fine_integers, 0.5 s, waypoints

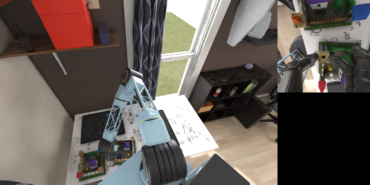R 390 111 110, -2 -2 -100, 82 -57 0, 28, tips 0 -28 176, 30 95 176, 0 24 178, -30 95 176. Base. Camera 4 154 1227, 55 -43 -72, -62 -79 0
39034,11141,10954,27727,14569,-381,2814,0,-2764,17551,3034,9497,17646,0,2381,17758,-3034,9494,17641,0,0,0

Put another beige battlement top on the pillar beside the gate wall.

39025,11170,10189,27727,14566,-383,1361,0,-1432,17155,3034,9491,17651,0,359,17046,-3034,9461,17656,17,0,0
